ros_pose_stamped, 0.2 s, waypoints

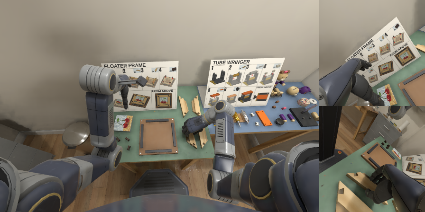R 353 -197 23, 0 0 -100, -15 99 0, 24, tips 17 30 124, 20 69 125, 4 69 125, -12 67 121, -28 67 110. L 448 120 275, 0 0 -100, -100 0 0, 96, tips 15 12 123, 21 -106 124, 4 -106 125, -13 -107 122, -28 -104 102. Base. Camera 103 -4 710, 54 -3 -84, -5 -100 0
right_pose: {position: {x: 0.3526, y: -0.1971, z: 0.0235}, orientation: {x: 0.075, y: -0.997, z: 0.001, w: 0.001}}
right_gripper: {position: 0.0242}
right_thumb: {thumb_x: 0.0167, thumb_y: 0.0298, thumb_z: 0.1236}
right_index: {index_x: 0.0204, index_y: 0.0694, index_z: 0.1251}
right_middle: {middle_x: 0.0039, middle_y: 0.0688, middle_z: 0.1251}
right_ring: {ring_x: -0.0124, ring_y: 0.0674, ring_z: 0.1214}
right_little: {little_x: -0.0279, little_y: 0.0669, little_z: 0.1096}
left_pose: {position: {x: 0.4481, y: 0.1201, z: 0.2754}, orientation: {x: 0.707, y: -0.707, z: -0.001, w: 0.000}}
left_gripper: {position: 0.0960}
left_thumb: {thumb_x: 0.0150, thumb_y: 0.0120, thumb_z: 0.1231}
left_index: {index_x: 0.0211, index_y: -0.1057, index_z: 0.1242}
left_middle: {middle_x: 0.0040, middle_y: -0.1062, middle_z: 0.1253}
left_ring: {ring_x: -0.0126, ring_y: -0.1069, ring_z: 0.1215}
left_little: {little_x: -0.0282, little_y: -0.1044, little_z: 0.1022}
base: {forward: 0.0000, left: 0.0000, turn_left: 0.000}

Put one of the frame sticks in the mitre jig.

right_pose: {position: {x: 0.3524, y: -0.1970, z: 0.0233}, orientation: {x: 0.075, y: -0.997, z: 0.001, w: 0.002}}
right_gripper: {position: 0.0094}
right_thumb: {thumb_x: 0.0157, thumb_y: 0.0494, thumb_z: 0.1171}
right_index: {index_x: 0.0204, index_y: 0.0559, index_z: 0.1221}
right_middle: {middle_x: 0.0041, middle_y: 0.0628, middle_z: 0.1231}
right_ring: {ring_x: -0.0124, ring_y: 0.0644, ring_z: 0.1204}
right_little: {little_x: -0.0278, little_y: 0.0668, little_z: 0.1096}
left_pose: {position: {x: 0.4481, y: 0.1202, z: 0.2753}, orientation: {x: 0.707, y: -0.707, z: -0.001, w: 0.000}}
base: {forward: -0.0002, left: 0.0002, turn_left: 0.000}
